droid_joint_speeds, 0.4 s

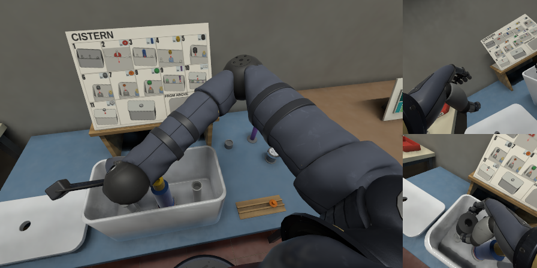R joints 88 11 -105 122 39 -85 132, 414 84 203, 4 33 -94, 99 -11 1, 48, tips 15 13 124, 24 77 126, 6 77 125, -10 42 56, -22 41 51. L joints -52 62 65 125 -70 39 160, 429 381 364, 47 -36 -81, -77 28 -57, 65, tips 15 -6 124, 21 -86 126, 4 -87 126, -13 -87 122, -27 -87 110. Torso joints 701. Base. Head -26 49. Camera 120 -34 669, 59 -28 -76, -44 -90 0

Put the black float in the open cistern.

[-0.18, -0.04, -0.22, -0.13, -0.27, 0.11, 0.09, 0.65, 0.000, 0.000, 0.000, 0.000, 0.000, 0.000, 0.000, 0.000, 0.000, 0.000, 0.000, 0.000, 0.000, 0.000, 0.000, 0.00, 0.00, 0.00, 0.00, 0.00, 0.00, 0.00, 0.32, 0.000, 0.000, 0.000, 0.000, 0.000, 0.000, 0.000, 0.000, 0.000, 0.000, 0.000, 0.000, 0.000, 0.000, 0.000, 0.000, 0.000, 0.000, 0.000, 0.00, 0.00]
